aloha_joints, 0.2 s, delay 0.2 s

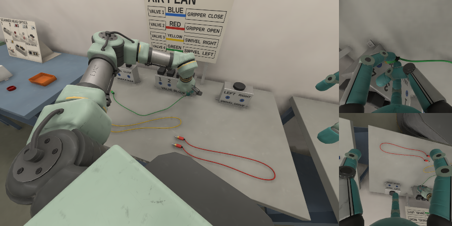R joints 123 30 -76 105 -106 140 121, 363 -121 385, 0 0 -100, 0 100 0, 142, tips 0 -82 147, 71 41 147, -71 41 147. L joints 98 47 -111 99 -129 80 -129, 584 297 62, 32 10 -94, -90 -27 -34, 19, tips 0 -28 103, 12 -2 143, -12 -2 143. Torso joints 305. Base. Head 36 49. Camera 88 47 536, 52 39 -76, 59 -80 0
[1.718, 0.815, -1.935, 1.727, -2.253, 1.401, -2.248, 0.13, 0.000, -0.028, 0.103, 0.012, -0.002, 0.143, -0.012, -0.002, 0.143, 2.148, 0.530, -1.331, 1.841, -1.854, 2.441, 2.120, 1.00, 0.000, -0.082, 0.147, 0.071, 0.041, 0.147, -0.071, 0.041, 0.147, 0.305, 0.000, 0.000, 0.000, 0.637, 0.860]

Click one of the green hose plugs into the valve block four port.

[1.713, 0.793, -1.928, 1.651, -2.214, 1.395, -2.296, 0.03, 0.000, -0.028, 0.103, -0.005, 0.000, 0.133, 0.005, 0.000, 0.133, 2.148, 0.530, -1.331, 1.841, -1.854, 2.441, 2.120, 1.00, 0.000, -0.082, 0.147, 0.071, 0.041, 0.147, -0.071, 0.041, 0.147, 0.305, 0.000, 0.000, 0.000, 0.637, 0.860]
